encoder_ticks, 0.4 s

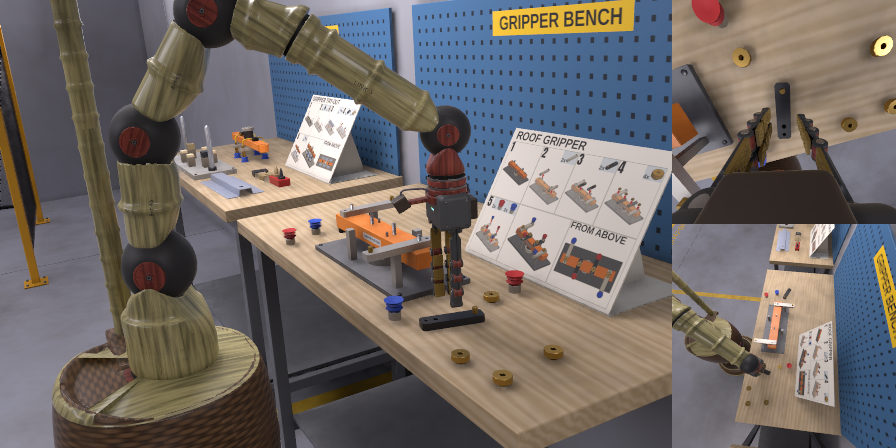R joints 27 3 22 102 0 53 -11, 481 -225 66, 0 0 -100, -27 -96 0, 41. Torso joints 80. Base. Camera -117 -1114 521, 39 88 -29, 90 -43 -8
2351,2082,2300,3204,2051,2652,1922,41,80,0,0,2048

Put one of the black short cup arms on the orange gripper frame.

2351,2084,2304,3207,2050,2643,1923,41,80,0,0,2048
